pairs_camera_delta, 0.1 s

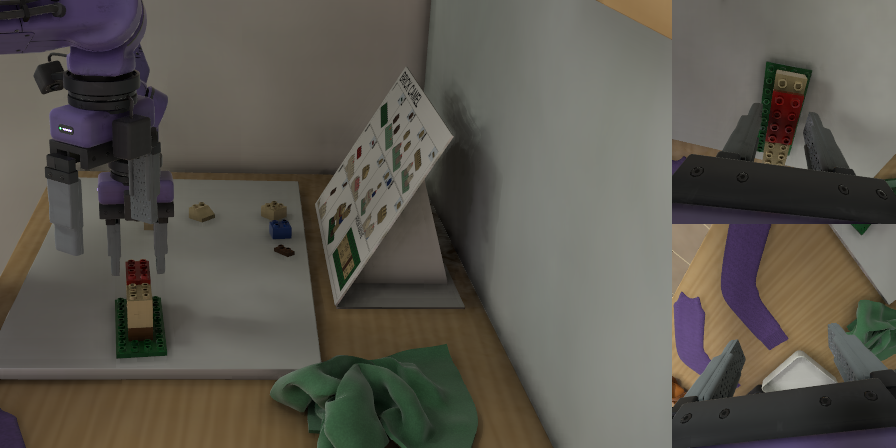R -224 0 1012, -4 93 37, 53 -29 80, 94. L -265 52 1380, -5 93 37, 98 -3 21, 48. Base. Camera 662, 5 -93 -37

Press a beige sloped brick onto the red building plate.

R: position x=+0 y=+0 z=+0 | L: position x=+2 y=-29 z=-2 rotation rx=+0.0 ry=-0.7 rz=-0.3 | base forward=+0 left=+0 turn_left=+0.0
